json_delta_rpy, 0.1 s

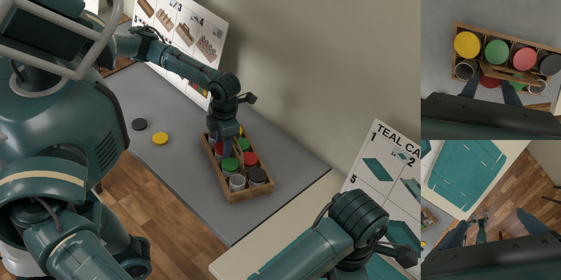R 500 -344 343, 0 0 -100, 0 -100 0, 110. L 388 242 71, 1 0 -100, 25 -97 0, 47. Base. Camera 269 -727 1124, 6 68 -73, 100 -8 1

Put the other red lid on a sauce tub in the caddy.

{"left": {"grip": 0.39}}
